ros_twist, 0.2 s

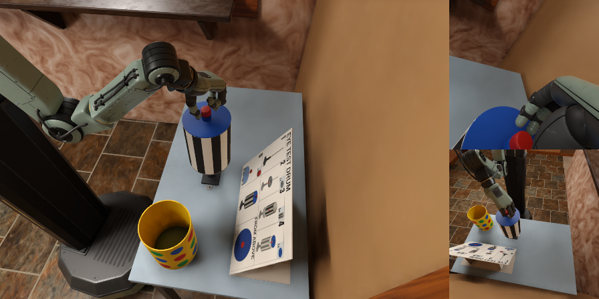R 540 207 1131, 1 -1 -100, 47 88 -1, 40, tips 20 27 149, 31 86 150, 8 86 150, -13 48 80. Camera 760 -340 1715, -17 57 -80, 96 27 -1

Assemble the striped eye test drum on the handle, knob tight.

twist: {linear: {x: -0.002, y: 0.001, z: 0.003}, angular: {x: 0.01, y: -0.01, z: 1.28}}
gripper: {position: 0.040}
thumb: {thumb_x: 0.000, thumb_y: 0.000, thumb_z: 0.000}
index: {index_x: 0.000, index_y: 0.000, index_z: 0.000}
middle: {middle_x: 0.000, middle_y: 0.000, middle_z: 0.000}
ring: {ring_x: 0.000, ring_y: 0.000, ring_z: 0.000}
